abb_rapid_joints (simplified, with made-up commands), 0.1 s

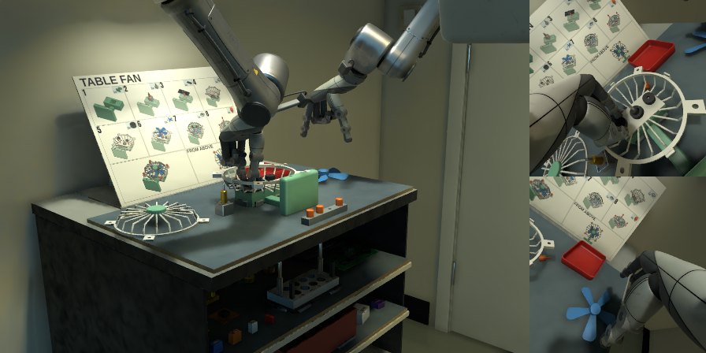R joints 81 59 -124 103 14 -32 111, 664 -260 113, 0 0 -100, 99 13 0, 74, tips 9 -10 133, 17 112 134, 6 47 80, -11 43 71. L joints 85 26 -126 99 24 -50 129, 624 5 62, -1 -2 -100, -99 11 0, 7, tips 16 -33 134, 17 -64 135, 7 -48 77, -11 -44 68. Torso joints 833. Camera -245 675 346, 75 -62 -25, -64 -77 -2
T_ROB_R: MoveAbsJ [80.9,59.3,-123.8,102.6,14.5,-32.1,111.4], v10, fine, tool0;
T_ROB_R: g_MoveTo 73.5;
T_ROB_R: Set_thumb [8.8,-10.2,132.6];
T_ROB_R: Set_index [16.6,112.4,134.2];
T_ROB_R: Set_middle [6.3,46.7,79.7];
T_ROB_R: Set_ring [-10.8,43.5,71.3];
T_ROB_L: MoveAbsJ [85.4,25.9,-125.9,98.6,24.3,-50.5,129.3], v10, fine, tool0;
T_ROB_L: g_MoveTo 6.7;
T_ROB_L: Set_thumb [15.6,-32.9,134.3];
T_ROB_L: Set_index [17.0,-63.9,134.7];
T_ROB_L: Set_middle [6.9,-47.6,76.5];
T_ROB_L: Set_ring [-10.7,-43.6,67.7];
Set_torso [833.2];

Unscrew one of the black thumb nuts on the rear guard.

T_ROB_R: MoveAbsJ [80.7,59.2,-123.7,102.3,14.4,-32.0,111.5], v20, fine, tool0;
T_ROB_R: Set_index [16.6,112.5,134.5];
T_ROB_R: Set_middle [6.3,46.7,79.8];
T_ROB_R: Set_ring [-10.8,43.7,70.6];
T_ROB_L: MoveAbsJ [84.5,19.3,-119.9,96.0,44.4,-70.2,142.4], v300, fine, tool0;
T_ROB_L: g_MoveTo 0.0;
T_ROB_L: Set_thumb [17.5,-53.6,127.5];
T_ROB_L: Set_index [19.5,-47.7,128.3];
T_ROB_L: Set_middle [6.9,-47.6,73.6];
T_ROB_L: Set_ring [-10.8,-43.6,65.4];
Set_torso [834.4];
